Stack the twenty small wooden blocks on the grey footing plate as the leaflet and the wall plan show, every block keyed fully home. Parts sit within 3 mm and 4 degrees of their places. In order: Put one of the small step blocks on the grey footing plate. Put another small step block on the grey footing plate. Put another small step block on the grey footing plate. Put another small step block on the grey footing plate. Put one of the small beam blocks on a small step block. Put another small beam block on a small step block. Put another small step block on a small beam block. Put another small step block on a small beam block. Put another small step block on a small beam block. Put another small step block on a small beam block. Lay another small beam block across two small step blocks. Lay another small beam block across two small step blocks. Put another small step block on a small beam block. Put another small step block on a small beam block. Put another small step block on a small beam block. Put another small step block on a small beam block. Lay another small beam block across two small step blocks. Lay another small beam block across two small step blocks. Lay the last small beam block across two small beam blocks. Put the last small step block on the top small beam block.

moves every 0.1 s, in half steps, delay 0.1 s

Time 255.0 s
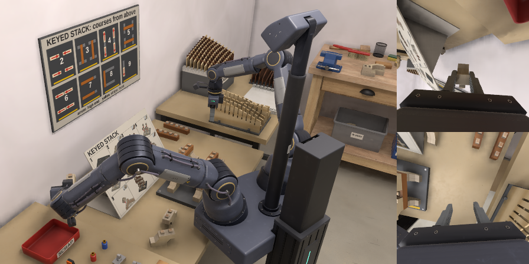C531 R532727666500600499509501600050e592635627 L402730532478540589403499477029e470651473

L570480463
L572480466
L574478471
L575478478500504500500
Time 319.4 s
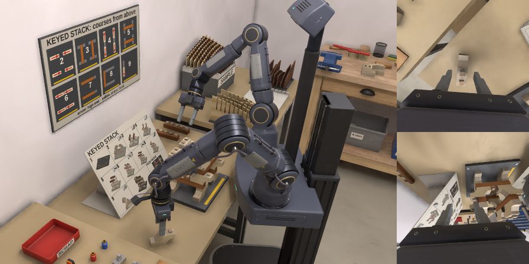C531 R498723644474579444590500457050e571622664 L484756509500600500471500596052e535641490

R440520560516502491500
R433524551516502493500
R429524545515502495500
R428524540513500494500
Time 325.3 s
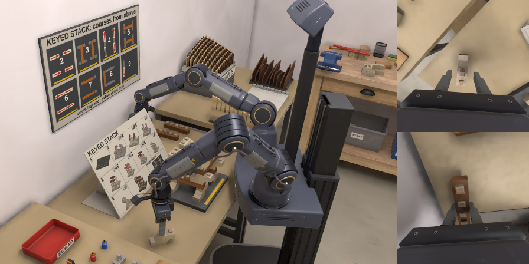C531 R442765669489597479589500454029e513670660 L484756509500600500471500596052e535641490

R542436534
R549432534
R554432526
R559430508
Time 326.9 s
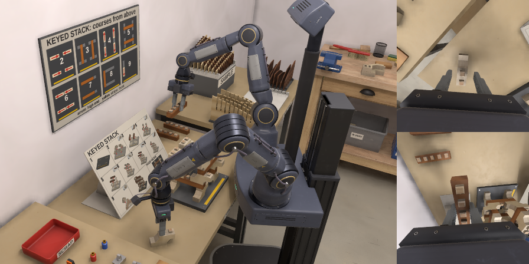C531 R490714659489597478590500456029e565621658 L484756509500600500471500596052e535641490

R526476418
R513486413
R504494409
R502498408
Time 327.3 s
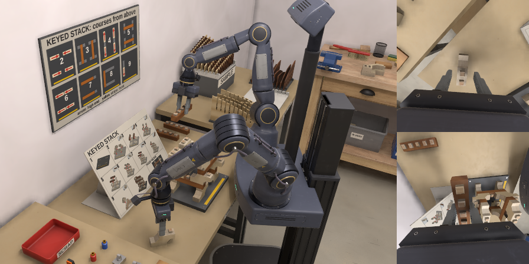C531 R496709642490597478590500457029e573618656 L484756509500600500471500596052e535641490

R502500408
R502500408
R500500408
R502498408
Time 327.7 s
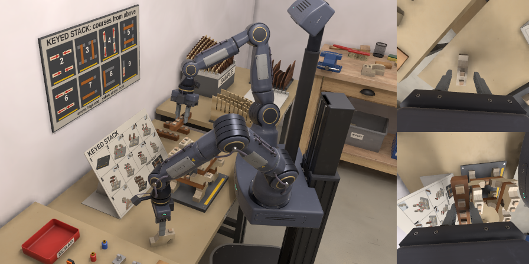C531 R496709619490597478590500456029e570618653 L484756509500600500471500596052e535641490

R503498411
R502500413
R500504423
R499516444
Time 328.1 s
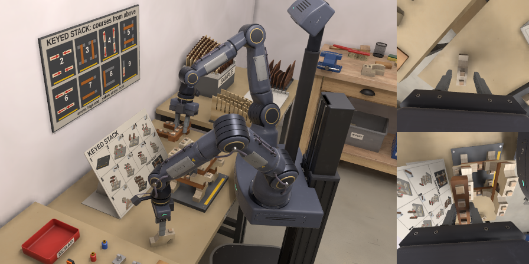C531 R496710599490597478590500457029e564618647 L484756509500600500471500596052e535641490

R499526463
R504524480
R504518491
R503508497
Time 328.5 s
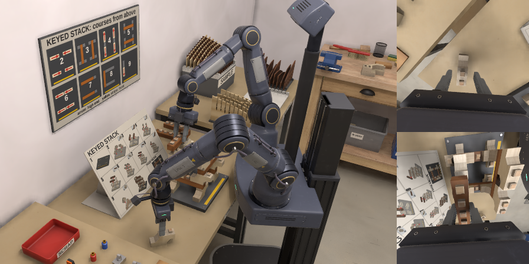C531 R496715592490597478590500457029e559618642 L484756509500600500471500596052e535641490

hold
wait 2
R503500503
R507500505
R509502506500498500500
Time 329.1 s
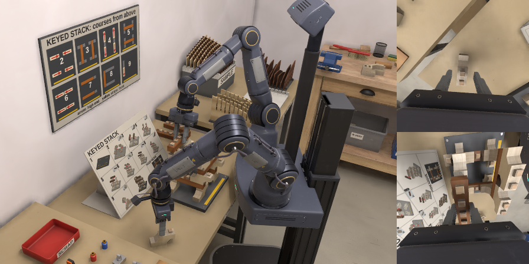C531 R496716592490597478590500457029e558619642 L484756509500600500471500596052e535641490

R507504505
R503504503
R502504501
R502504501
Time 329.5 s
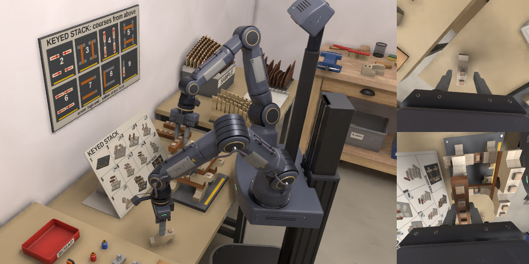C531 R497717592490597478590500457029e559619643 L484756509500600500471500596052e535641490

R502504501
R502504501
R502504501
R501504503
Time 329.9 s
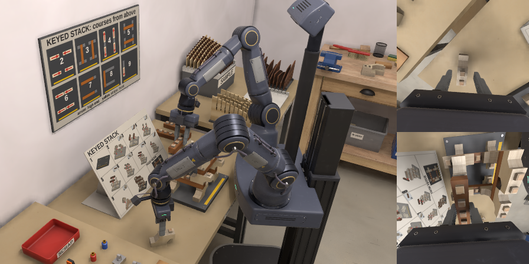C531 R497718592490597478590500457029e558619642 L484756509500600500471500596052e535641490

R502498501
hold
hold
hold
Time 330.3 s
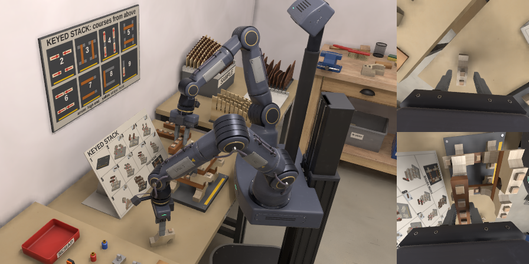C531 R497718592490597478590500457029e558619642 L484756509500600500471500596052e535641490

hold
hold
R502500501
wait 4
R502502501
R501504503500502500500
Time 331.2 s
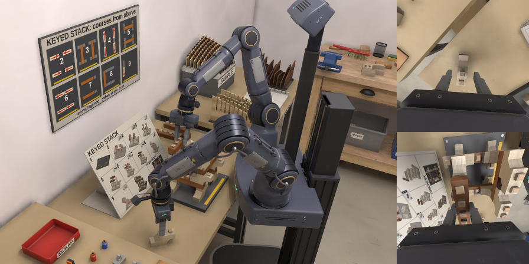C531 R497718592490597478590500457029e558619642 L484756509500600500471500596052e535641490

R503504503
R504504501
R502504501
R502504501
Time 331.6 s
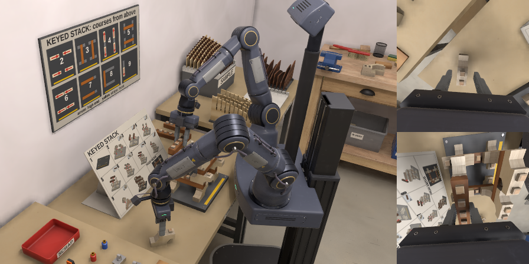C531 R497719592490597478590500457029e557619642 L484756509500600500471500596052e535641490

hold
R504502501
R502504501
R502498501
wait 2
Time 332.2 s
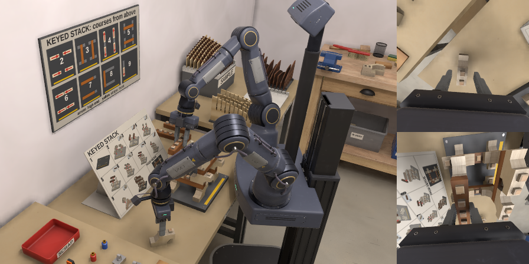C531 R497720592490597478590500457029e557619641 L484756509500600500471500596052e535641490

hold
hold
hold
R502500501
hold
hold
R502500501500500500521
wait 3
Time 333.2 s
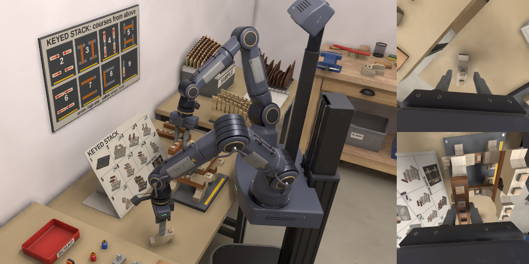C531 R497720592490597478590500457029e557619641 L484756509500600500471500596052e535641490

hold
hold
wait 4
R503492503
R502482505
